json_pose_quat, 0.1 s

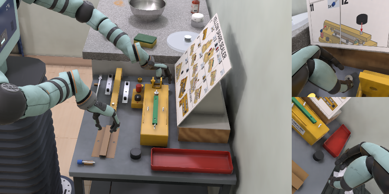R 434 -206 953, 0 0 -100, 100 -2 0, 26, tips 12 20 104, 18 58 105, 3 58 105. L 641 227 841, 35 -33 -88, -69 -72 -1, 16, tips 13 -19 104, 13 -59 105, 5 -37 62. Base. Camera 567 -1117 1769, -1 80 -60, 100 4 4
{"right": {"position": [0.434, -0.206, 0.953], "rotation": [0.001, 0.713, 0.701, 0.000], "gripper": 0.026, "thumb": [0.012, 0.020, 0.104], "index": [0.018, 0.058, 0.105], "middle": [0.003, 0.058, 0.105]}, "left": {"position": [0.641, 0.227, 0.841], "rotation": [0.089, 0.899, -0.361, 0.230], "gripper": 0.016, "thumb": [0.013, -0.019, 0.104], "index": [0.013, -0.059, 0.105], "middle": [0.005, -0.037, 0.062]}, "base": [0.000, 0.000, 0.000]}

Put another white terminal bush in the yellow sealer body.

{"right": {"index": [0.018, 0.059, 0.105], "middle": [0.004, 0.058, 0.105]}, "left": {"position": [0.646, 0.226, 0.833], "rotation": [0.092, 0.904, -0.340, 0.241], "gripper": 0.009, "thumb": [0.013, -0.023, 0.104], "index": [0.013, -0.056, 0.105], "middle": [0.005, -0.037, 0.061]}}
